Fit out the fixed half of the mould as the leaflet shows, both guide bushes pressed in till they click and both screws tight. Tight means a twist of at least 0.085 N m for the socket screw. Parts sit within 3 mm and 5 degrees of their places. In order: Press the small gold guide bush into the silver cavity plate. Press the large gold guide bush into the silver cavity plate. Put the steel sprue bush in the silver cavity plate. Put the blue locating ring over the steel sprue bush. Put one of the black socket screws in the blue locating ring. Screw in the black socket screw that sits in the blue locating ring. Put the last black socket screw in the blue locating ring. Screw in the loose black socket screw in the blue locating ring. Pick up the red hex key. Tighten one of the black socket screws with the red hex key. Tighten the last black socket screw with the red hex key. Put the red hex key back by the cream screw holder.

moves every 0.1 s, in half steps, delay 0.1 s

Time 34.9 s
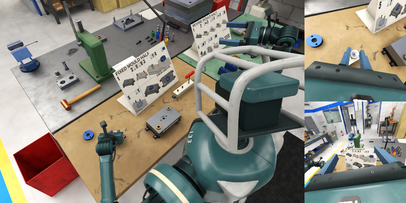C551 R569606424412516545544492590110e637668410 L444715374496568573600499506027e460701263

L518478508500508500500
L543456516500516500500
L567448525500524500500
L587456531500528500500
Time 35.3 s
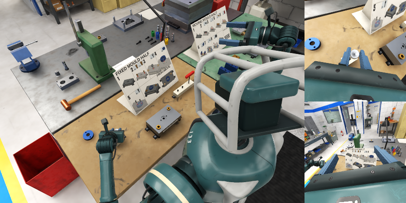C551 R569606424412516545544492590110e637668410 L449709376502568573600500498027e458700268

L599470537500530500500
L603488539500530500500e513512559
L606500537500528500500
L606506537500528500500
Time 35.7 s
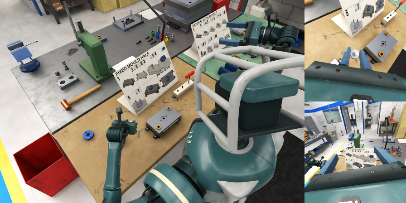C551 R569606424412516545544492590110e637668410 L471704384518568571597500476027e459702280

L604512537500528500500
L601514538500528500500
L598518535501526498500
L590518533501524498500
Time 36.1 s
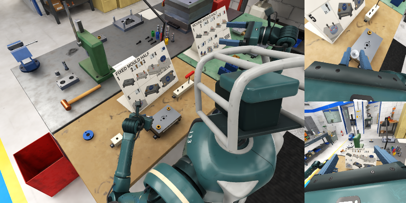C551 R569606424412516545544492590110e637668410 L493707393531568566590500457027e464704292

L572516525500518500500
L551512518502514501500e523506526
L527508508
hold
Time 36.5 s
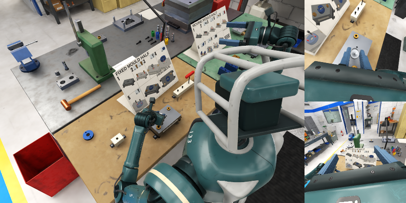C551 R569606424412516545544492590110e637668410 L506710398539568562584500446027e468704298

hold
hold
L505502510
L513506519
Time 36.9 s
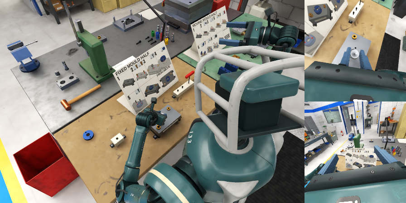C551 R569606424412516545544492590110e637668410 L507710398540568562584500446027e469705298

L514506521
L512506516
L506512508
L501516503
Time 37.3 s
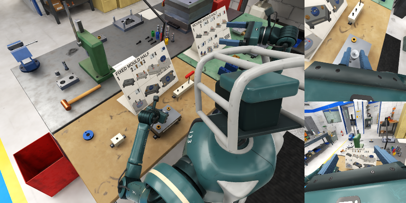C551 R569606424412516545544492590110e637668410 L510712402540568562584500446027e471705302

L500518500
L500516500
L500510500
hold
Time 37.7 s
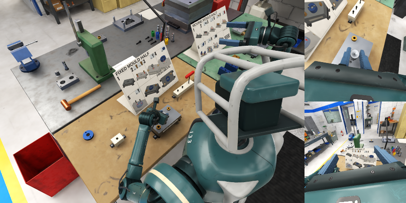C551 R569606424412516545544492590110e637668410 L510716402540568562584500446027e472706300

hold
hold
L500518500
L500536500
L500536500
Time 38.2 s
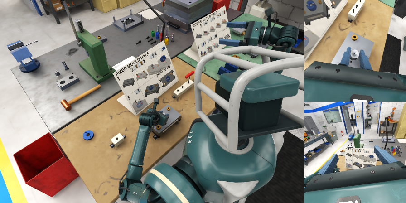C551 R569606424412516545544492590110e637668410 L510718402540568562584500446027e472706300

L500524500
L500512500
hold
L498506499
hold
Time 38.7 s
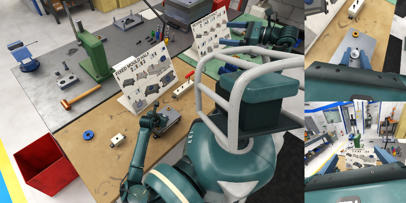C551 R569606423412516545544492590110e637668410 L510722403540567562584500446027e473707298

L498506499497500501540
L498502499497500501540
L498500499499500502540
L497498501500500500540
L498494499500500500534
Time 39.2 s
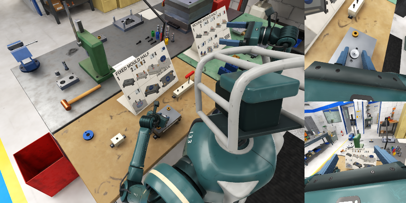C551 R569606423412516545544492590110e637668410 L510722402540568561584500446044e473707298

L494480494
L483468486500498500500
L459460483500490500500
L433458479500482500500e479496474
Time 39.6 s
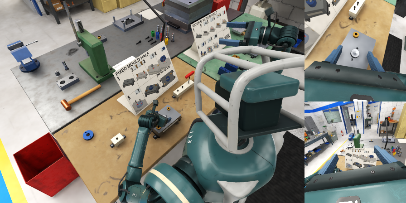C551 R569606424412516545544492590110e637668410 L508719401539568562584500446078e471706298

L411460476503474499500
L401468475503472499500
L393476475502470501500
L390482476500470500500
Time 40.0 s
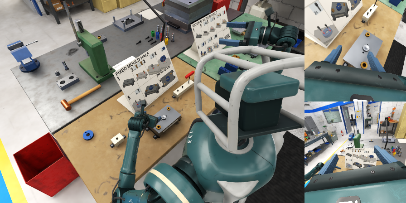C551 R569606423412516544544492590110e637668410 L490710396528567569592500462078e465705291

L388490475500470500500
L389496473502470501500
L388502471502468501500e488496457
L387502473502468501500e491496462
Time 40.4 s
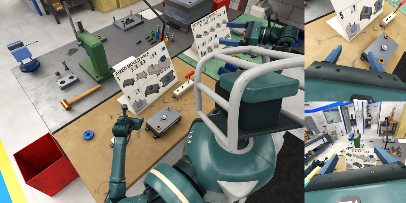C551 R569606424412516544544492590110e637668410 L464707389510566574599500486078e459702279

L387504473502470501500e489492467
L387506473502470501500
L389516472502468501500
L389526472502466501500
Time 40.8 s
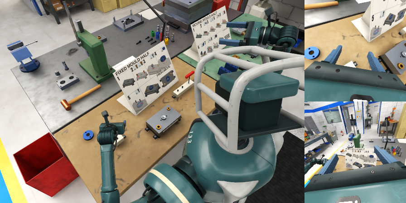C551 R569606424412516545544492590110e637668410 L442708383495565576600500506078e458701273

L393536473502468501500
L398544472502468501500
L405552474500468500500
L417556476500472500500
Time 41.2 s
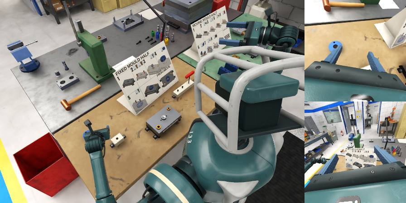C551 R569606424412516545544492590110e637668410 L417717376475564572595500532078e458701269

L436548482502478501500
L456536488502484501500
L477518495
L492506498499496502500
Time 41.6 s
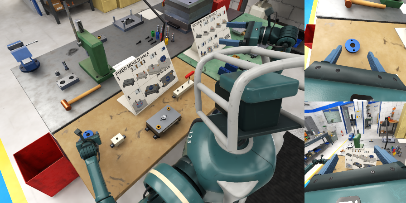C551 R569606423412516545544492590110e637668410 L405725373466564569589499545078e460702269

hold
hold
L494512519
L487526536
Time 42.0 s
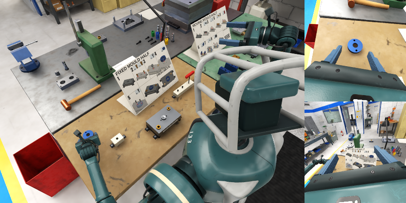C551 R569606423412516545544492590110e637668410 L404726372464564568588500547078e460703271

L484530539
L484528531
L486526525
L488524524
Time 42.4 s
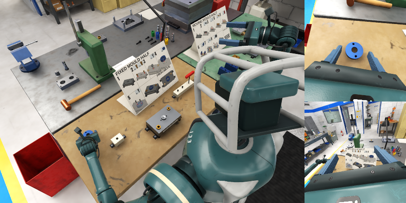C551 R569606424412516545544492590110e637668410 L400733380464564568588500547078e460702279

L493512515
L499504504
hold
hold
L500500500500500500472
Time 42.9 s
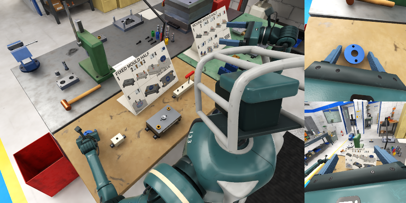C551 R569606423412516545544492590110e637668410 L399735382464564568589500547078e459702281

hold
hold
hold
hold
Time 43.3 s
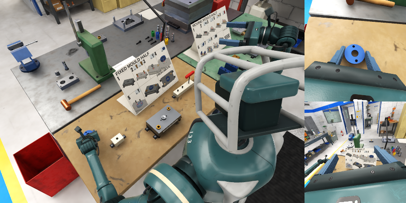C551 R569606424412516545544492590110e637668410 L399735382464564568589500547059e459702281

hold
L500498500
L498488499
L498474499
L498450499
L500440500
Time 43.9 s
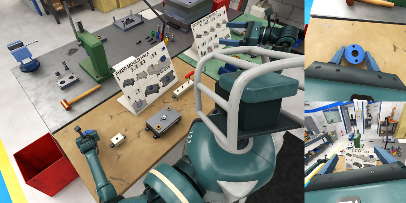C551 R569606424412516545544492590110e637668410 L399732382464564568589500547059e458701281

L500456500
hold
hold
hold
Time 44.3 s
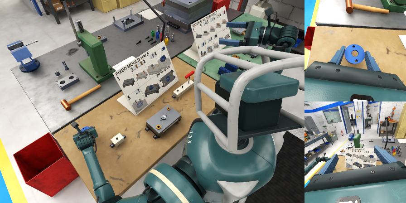C551 R569606424412516545544492590110e637668410 L399725382464564568588500547059e457700281

R492522506500494492460 L522492505500510500500
R483546514501490484460 L547486511500520500500
R477568520501486475460 L567480513500530500500
R474578523503482471460 L579478514500534500500e499500489
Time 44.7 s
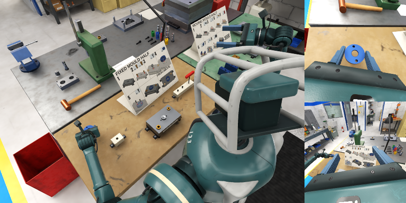C551 R566613425411523540538488592095e636670409 L405723384471564571593500538059e457700280

R471584525503480470460 L583476516500536500500
R471584525503482470460 L587478517501538498500
R473584525501482469460 L585478516500538500500
R474584523501482469460 L586482514500538500500
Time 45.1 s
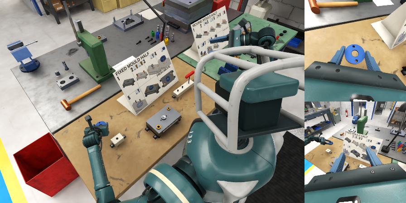C551 R560630430414542528521479595059e636676407 L423718388491564576599500511059e456699278

R476584524503482470467 L584484514500536500500
R475582526503482470500 L584488514500536500500
R476582524501482469500 L586490514501538498500
R475582526503482470500 L588492515501538498500
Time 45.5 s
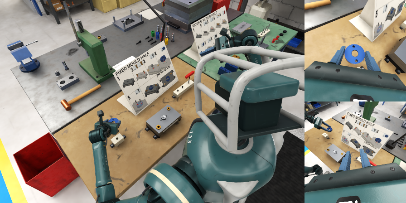C551 R554651436424562516499474597022e638674406 L444715392515564575598500481059e455698280

R475582526503482470500 L586496512500536500500
R477582526503482470500 L586498512502536501500e511506526
R478578524503482470500 L585500510502536501500e514506529
R478576524503482471500e500440525 L582502511500536500500
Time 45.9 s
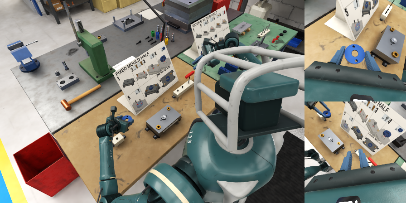C551 R549667441436576509482474595022e640668408 L460715394532564570591500458059e456699284

R481576528503482471500e480466531 L582500511500536500500
R482578530503484471500e456506534 L585500510501536498500
R479578527503482471500e435538534 L585502510500536500500
R477580526503482470500e430544530 L585502510500536500500
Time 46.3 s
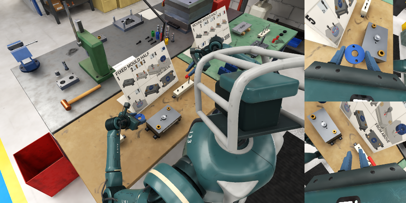C551 R544686447455589502461479590022e631664416 L481716397552564557574500433059e459699293

R477580526503482470500 L585500510500536500500
R479578527503482470500 L583500509500536500500
R479578527503482470500 L579500508500534500500
R479578527503482470500 L573500506500532500500
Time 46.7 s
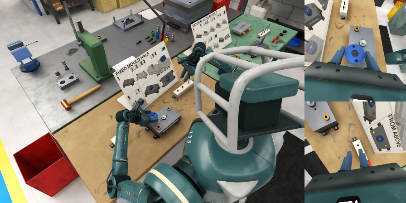C551 R539703452477597499445488583022e616671421 L499716400565564541553500415059e462698304

R481574528503482471500 L559500506500526500500
R481568526502484473500 L542500505501520498500
R485554521503486478500 L523500501
R489538513503490484500
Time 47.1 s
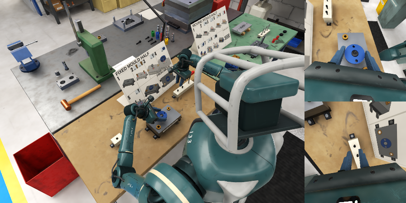C551 R535716457495600499434498576022e605674423 L508716401571564531540500408059e465697310

R494520506502496492500 L500498500500500500500
hold
hold
R502500501
hold
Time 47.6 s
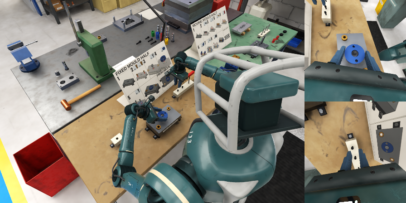C551 R534720458500600500432500573022e600675423 L509716401571564530540499408059e465697311

hold
R504520493500498500500 L508502502
R508538488 L515506505
R507542490 L513510504
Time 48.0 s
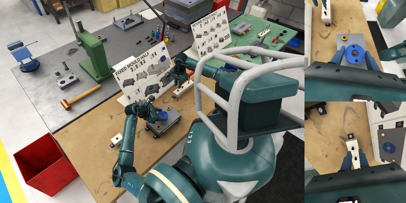C551 R535724457500600500431500573022e601676422 L510717401571564530540499408059e466697311

R504534495 L506512502
R501520498 L501514498
L501514498
hold
